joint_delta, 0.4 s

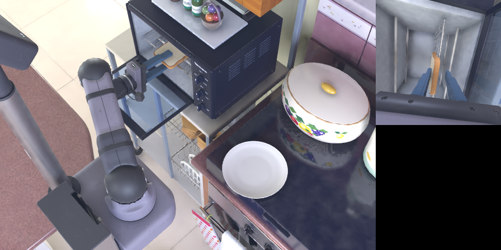R joints -65 65 95 -111 75 71, 508 382 118, 99 0 -13, -13 0 -99, 41. Torso joints 893. Camera -147 -548 1426, 33 43 -84, 74 -67 -5

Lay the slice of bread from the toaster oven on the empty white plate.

R475493517523511506499
